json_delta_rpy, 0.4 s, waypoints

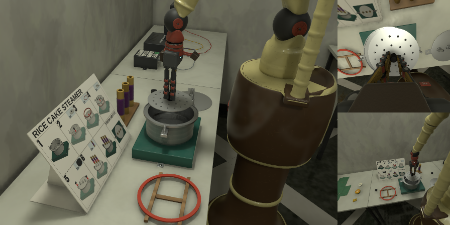R 417 184 212, 0 -1 -100, 1 -100 1, 20. Base. Camera 141 1211 760, 22 -83 -51, -95 -30 6

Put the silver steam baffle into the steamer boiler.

{"arm": {"position": {"x": -15.9, "y": 18.0, "z": -12.5}, "rotation": {"roll": 0.6, "pitch": 0.1, "yaw": 0.0}, "grip": 0.00}}
